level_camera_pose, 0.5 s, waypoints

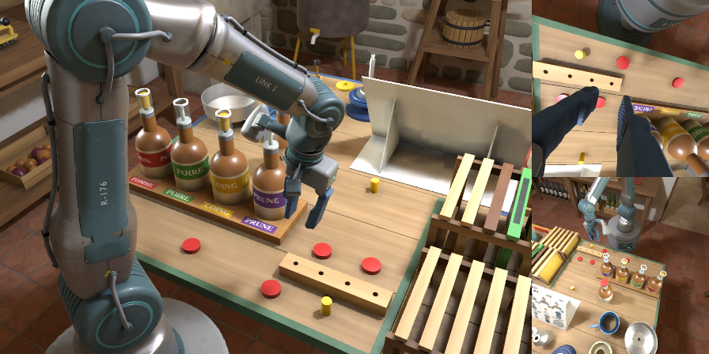R 27 633 706, -14 99 10, -83 -17 54, 33. Base. Camera 829, -3 61 79, 100 4 0
R507658427486599510417483554033 B500500500

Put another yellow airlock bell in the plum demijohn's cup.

R519684407483598511418480554033
